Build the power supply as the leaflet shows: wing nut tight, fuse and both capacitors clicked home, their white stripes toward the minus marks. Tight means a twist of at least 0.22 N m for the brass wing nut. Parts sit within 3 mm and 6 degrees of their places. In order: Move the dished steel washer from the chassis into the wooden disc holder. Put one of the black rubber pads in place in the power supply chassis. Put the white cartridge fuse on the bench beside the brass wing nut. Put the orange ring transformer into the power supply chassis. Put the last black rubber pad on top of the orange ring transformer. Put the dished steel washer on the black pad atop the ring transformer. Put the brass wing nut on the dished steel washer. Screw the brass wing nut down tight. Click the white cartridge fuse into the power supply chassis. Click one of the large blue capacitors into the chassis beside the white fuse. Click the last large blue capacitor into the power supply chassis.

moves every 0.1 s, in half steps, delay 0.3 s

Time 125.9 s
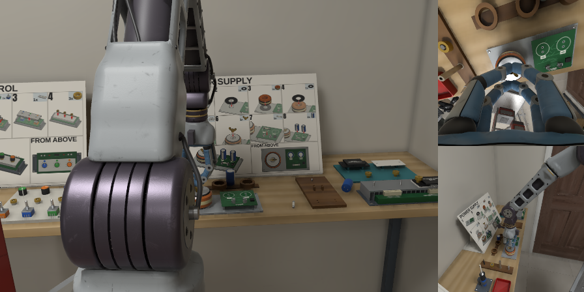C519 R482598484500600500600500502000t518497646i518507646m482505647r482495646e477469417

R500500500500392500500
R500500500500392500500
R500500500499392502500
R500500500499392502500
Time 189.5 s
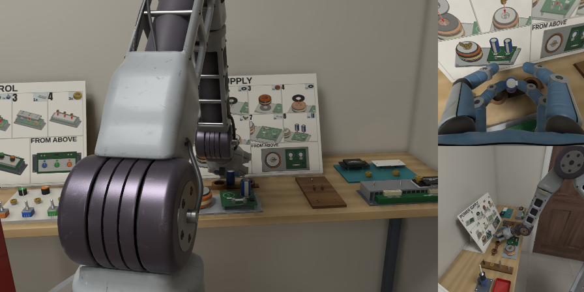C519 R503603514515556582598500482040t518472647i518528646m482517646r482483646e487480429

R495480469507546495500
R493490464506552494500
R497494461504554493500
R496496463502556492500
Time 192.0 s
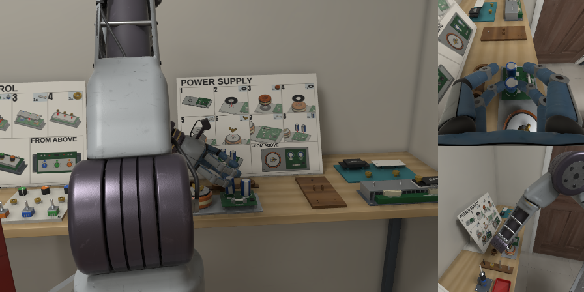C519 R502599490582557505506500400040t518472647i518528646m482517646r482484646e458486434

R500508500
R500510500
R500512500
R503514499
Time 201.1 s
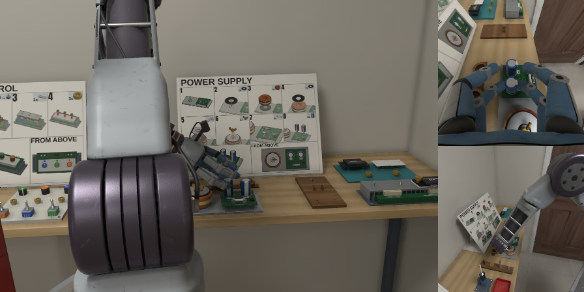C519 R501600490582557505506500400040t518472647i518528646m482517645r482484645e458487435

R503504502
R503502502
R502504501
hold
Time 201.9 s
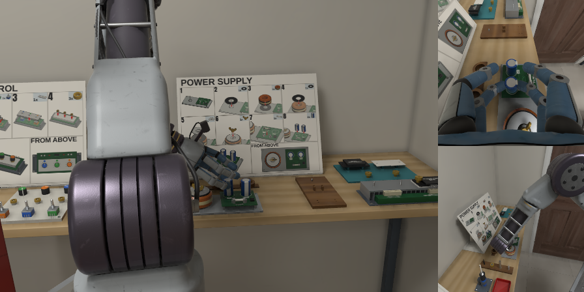C519 R501600490582557505506500400040t518472647i518528646m482517645r482484645e458487435

R503502499
hold
R500504500
R502506501
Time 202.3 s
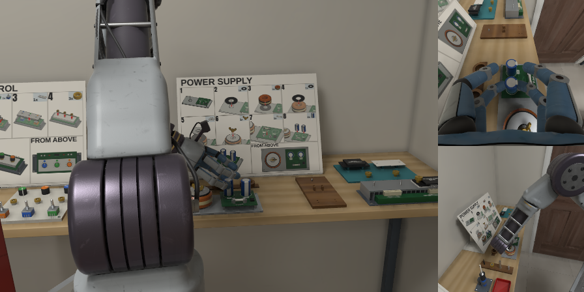C519 R502600490582557505506500400040t518472647i518528646m482517645r482484645e458487434

hold
hold
R504504500
R503502499
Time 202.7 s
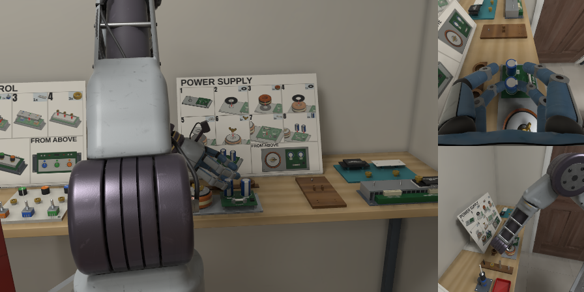C519 R501600490582557505506500400040t518472647i518528646m482517645r482484645e458487435

R503504499
hold
R501506498
hold
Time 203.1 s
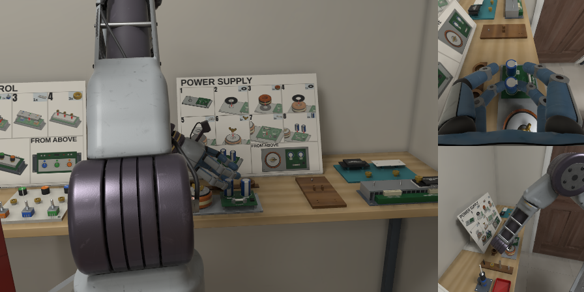C519 R502600490582557505506500400040t518472647i518528646m482517645r482484645e458487434

R503504499
R504502498
hold
R501504498
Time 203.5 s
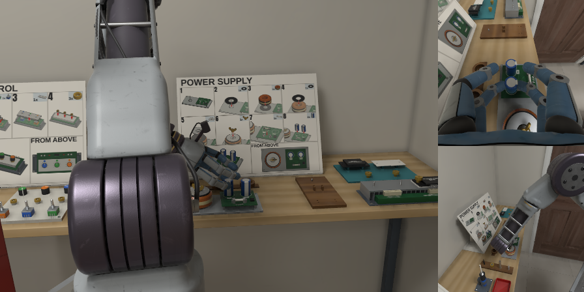C519 R502600490582557505506500400040t518472647i518528646m482517645r482484645e458487434

R501506498
hold
hold
R502504497
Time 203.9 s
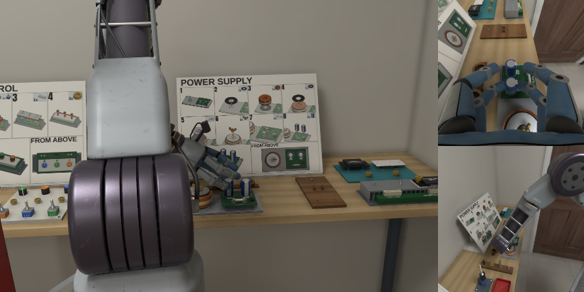C519 R502600490582557505506501400040t518472647i518528646m482517645r482484645e458487434

hold
R501504498
hold
R501506498
hold
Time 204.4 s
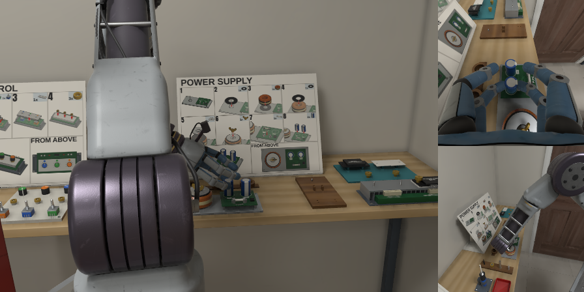C519 R502600490582557505506501400040t518472647i518528646m482517645r482484645e458487434

hold
R499504497
hold
hold
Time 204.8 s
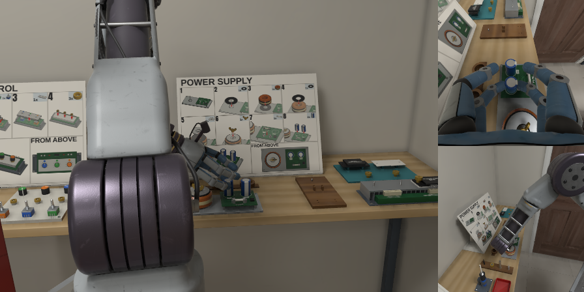C519 R501600490582557505506501400040t518472647i518528646m482517645r482484645e458487434

hold
R503506499
hold
R501504498
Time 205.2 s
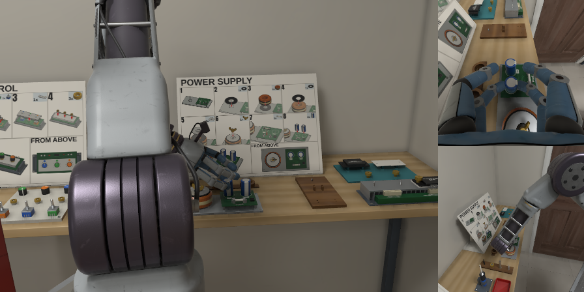C519 R501600490582557505506501400040t518472647i518528646m482517645r482484645e458487434

R499502497
hold
R501504498
R501506498
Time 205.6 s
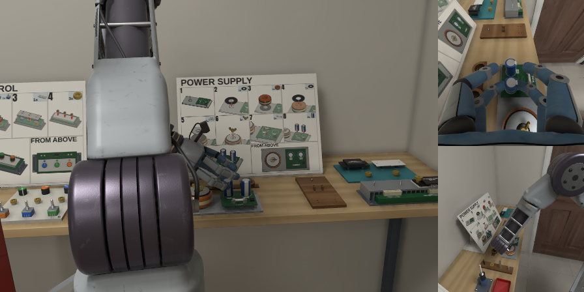C519 R501600490582557505506501400040t518472647i518528646m482517645r482484645e458487434

hold
R501508498
R500504500
hold
R501504498
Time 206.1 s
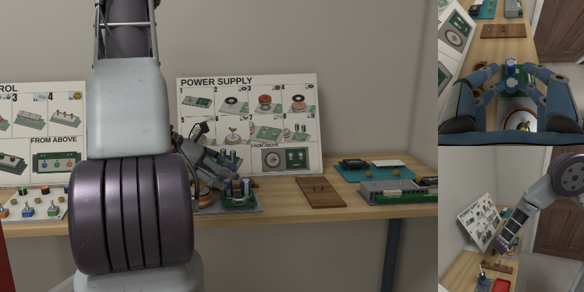C519 R501601490582557505506501400040t518472647i518528646m482517645r482484645e458487434

hold
R501506498
hold
R500506500
R499504502
hold
R503504499
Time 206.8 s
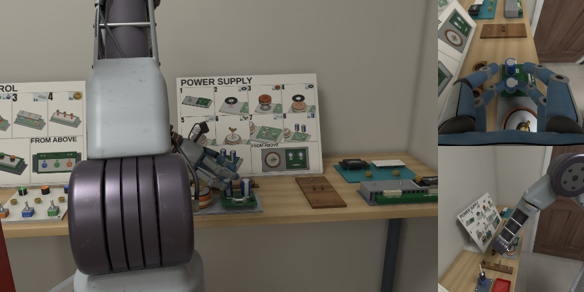C519 R501601490582557505506501400040t518472647i518528646m482517645r482484645e458487435

hold
R500506500
hold
hold
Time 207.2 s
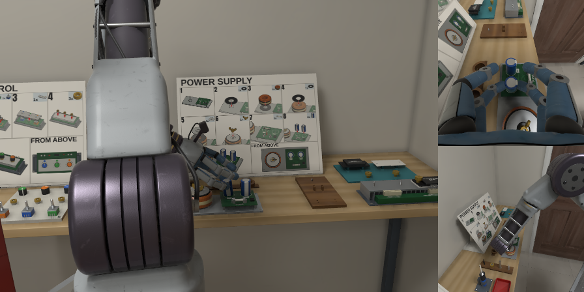C519 R501601490582557505506500400040t518472647i518528646m482517645r482484645e458487435

R501502503
hold
R501504503
R502506501
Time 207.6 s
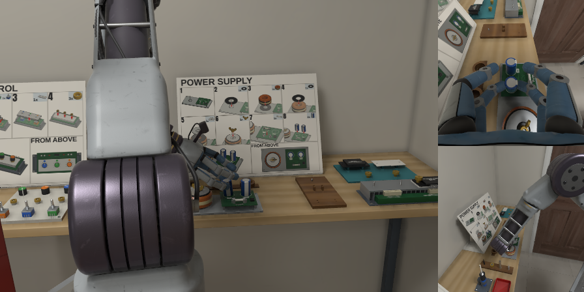C519 R501601490582557505506500400040t518472647i518528646m482517645r482484645e458487435

R500506500
hold
R502504504
R502502504
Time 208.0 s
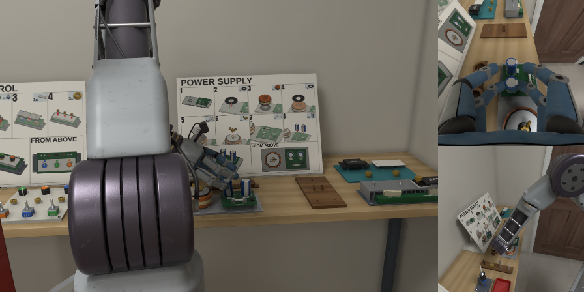C519 R501601490582557505506500400040t518472647i518528646m482517645r482484645e458487435

R499504502
hold
hold
R500506500
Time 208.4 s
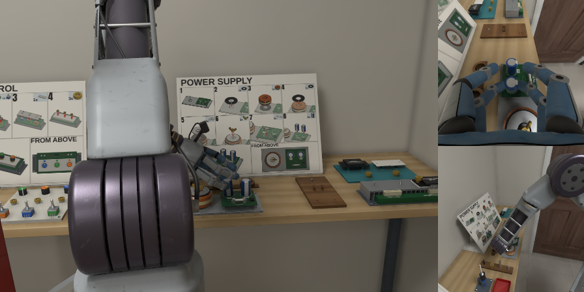C519 R501601490582557505506500400040t518472647i518528646m482517645r482484645e458487435

R502506501
R504502505
R501502503
hold
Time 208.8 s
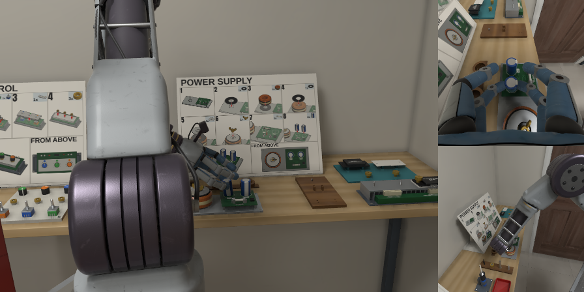C519 R501601490582557505506500400040t518472647i518528646m482517645r482484645e458488435

R497504501
R500506500
hold
R501504503
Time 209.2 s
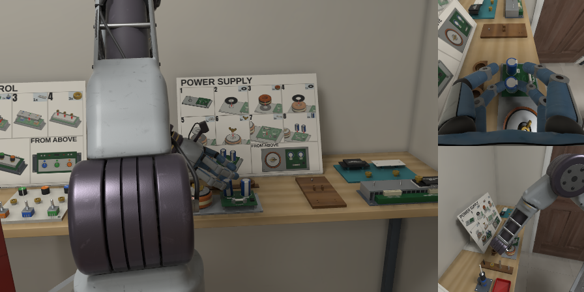C519 R501601490582557505506500400040t518472647i518528646m482517645r482484645e458488435

R503502502
hold
hold
hold
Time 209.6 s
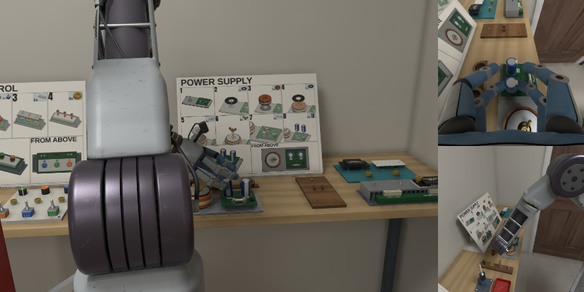C519 R501601490582557505506500400040t518472647i518528646m482517645r482484645e458488435

R502500501
R502496501
R502496501
R502496501501500503500
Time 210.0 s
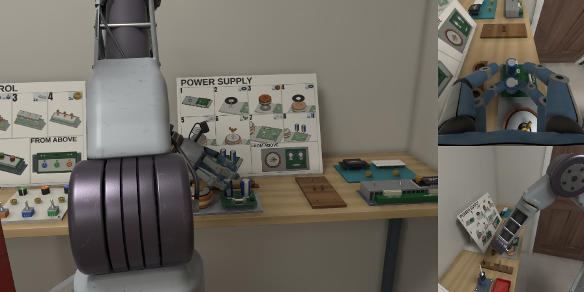C519 R501601490582557505506500400040t518472647i518528646m482517645r482484645e458487435

R503496499
R503498499
hold
hold
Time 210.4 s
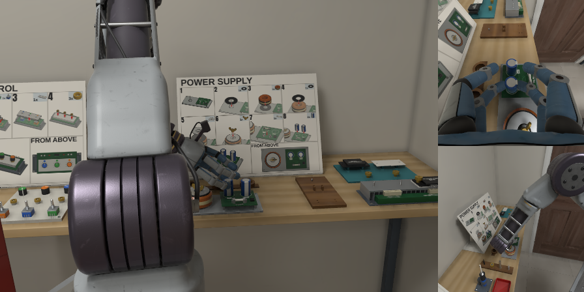C519 R502600490581558505506500400040t518472647i518528646m482517645r482484645e459487434

R500498500499500497500
R500498500500502496500
R498498499500502496500
R498500499
R500502500
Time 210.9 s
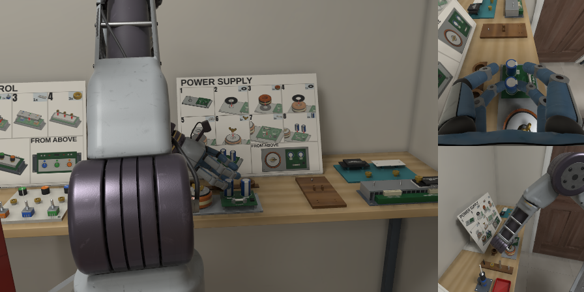C519 R502600490582557505506500400040t518472647i518528646m482517645r482484645e458487435

R500504500
R500506500
R500508500
R503510499
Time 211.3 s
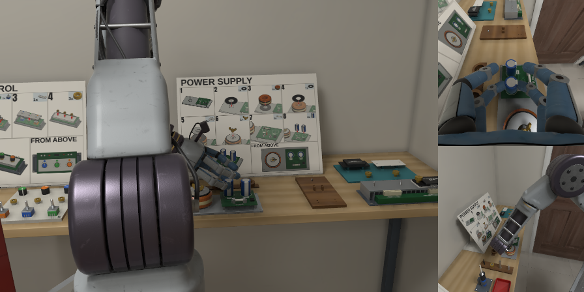C519 R501600490583556504505500400040t518472647i518528646m482517645r482484645e458488435

R503512499
R503514499
R503516499
R503516499
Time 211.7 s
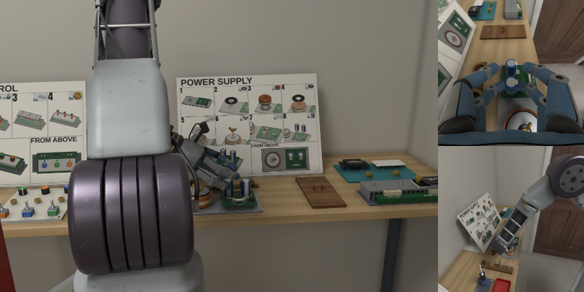C519 R501601490583556504505500400040t518472647i518528646m482517645r482484645e458488435

hold
R500500500
hold
hold
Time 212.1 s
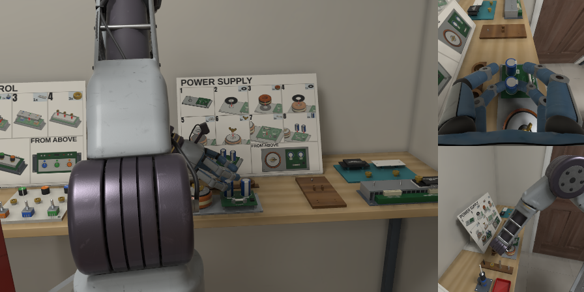C519 R501601490583556504505500400040t518472647i518528646m482517645r482484645e458489436

hold
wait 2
R500500500
R500498500
hold
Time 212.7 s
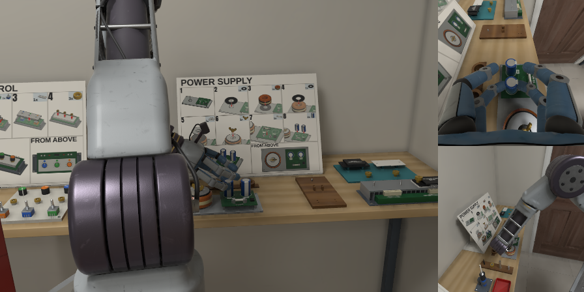C519 R501601490583556504505500400040t518472647i518528646m482517645r482484645e458488435

hold
hold
hold
hold
R500496500
hold
R500496500
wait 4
Rm500507499r500493499
Rm500506499r500494499
Rm500506498r500494498
Rm500508499r500492499
Rm500504501r500495501
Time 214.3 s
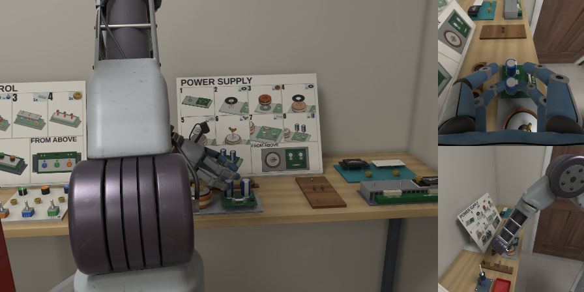C519 R502601490583556504505500400040t518472647i518528646m482519645r482482645e458488435

Rm500502502r500498502
Rm500499502r500501502
Rm500498502r500501502
hold
